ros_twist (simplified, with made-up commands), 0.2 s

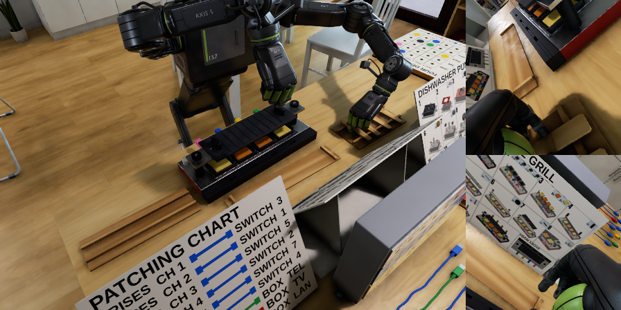R 539 -89 312, -31 -5 -95, 94 14 -31, 12, tips 16 28 124, 15 67 125, 6 43 74, -10 40 66, -21 39 60. L 506 281 28, 0 0 -100, -9 100 0, 9, tips 15 -30 124, 16 -64 125, 7 -44 68, -10 -40 60, -21 -39 54. Base. Camera 1064 -454 767, -63 30 -71, 47 88 -5

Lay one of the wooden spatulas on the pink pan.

right_twist: {linear: {x: 0.000, y: 0.000, z: 0.000}, angular: {x: 0.00, y: 0.00, z: 0.00}}
right_gripper: {position: 0.012}
right_thumb: {thumb_x: 0.000, thumb_y: 0.000, thumb_z: 0.000}
right_index: {index_x: 0.000, index_y: 0.000, index_z: 0.000}
right_middle: {middle_x: 0.000, middle_y: 0.000, middle_z: 0.000}
right_ring: {ring_x: 0.000, ring_y: 0.000, ring_z: 0.000}
right_little: {little_x: 0.000, little_y: 0.000, little_z: 0.000}
left_twist: {linear: {x: 0.006, y: -0.057, z: 0.109}, angular: {x: 0.01, y: -0.19, z: 0.00}}
left_gripper: {position: 0.000}
left_thumb: {thumb_x: 0.000, thumb_y: 0.000, thumb_z: 0.000}
left_index: {index_x: 0.000, index_y: 0.000, index_z: 0.000}
left_middle: {middle_x: 0.000, middle_y: 0.000, middle_z: -0.005}
left_ring: {ring_x: 0.000, ring_y: -0.005, ring_z: -0.003}
left_little: {little_x: 0.000, little_y: 0.000, little_z: 0.000}
cmd_vel: {linear: {x: 0.000, y: 0.000}, angular: {z: 0.00}}
